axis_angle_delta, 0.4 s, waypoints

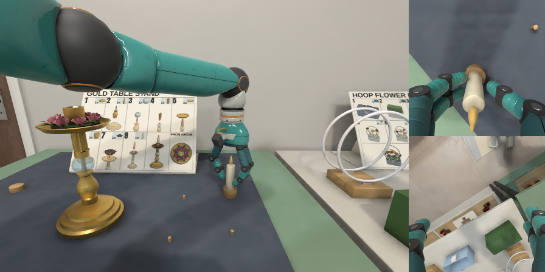R 418 -303 337, 4 -1 -100, 0 100 -1, 126, tips 0 -75 146, 12 74 147, -12 74 147. L 614 231 61, 0 0 -100, 6 100 0, 27, tips 0 22 145, 12 -22 146, -12 -22 147. Base. Camera 188 49 296, 82 50 -26, 52 -85 0

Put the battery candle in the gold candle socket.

right position: 0.0 0.0 0.0; middle: 0.0 0.0 0.0
left gripper: 1.0; thumb: 0.0 -1.2 -0.4; index: 0.0 1.0 -0.3; middle: 0.0 1.0 -0.3
base: 0.0 0.0 0.0
